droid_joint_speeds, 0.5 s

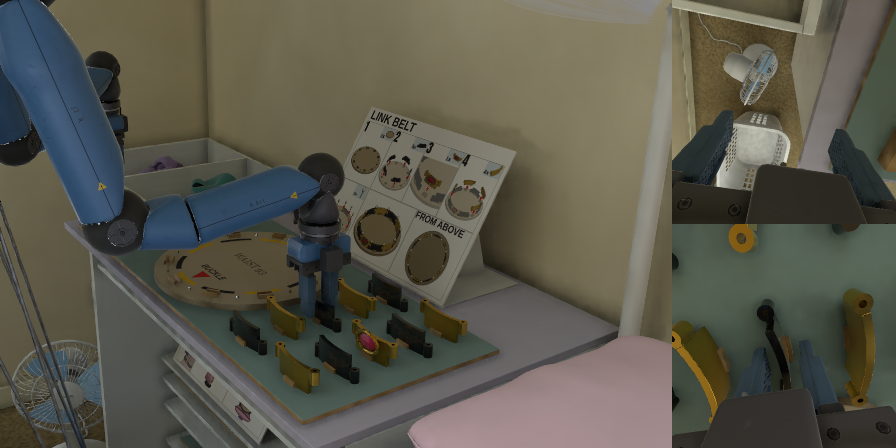R joints 11 10 93 0 -103 79, 488 -296 38, -1 0 -100, -100 -1 1, 30. L joints 37 12 101 0 -113 -37, 418 467 97, 0 0 -100, 0 -100 0, 94. Torso joints 672. Base. Camera -216 -1350 648, 54 77 -34, 82 -57 2

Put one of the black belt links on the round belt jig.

[0.00, 0.00, 0.00, 0.00, 0.01, 0.00, 1.00, 0.00, 0.00, 0.00, 0.00, 0.00, 0.00, 0.00, 0.000, 0.000, 0.000, 0.000]
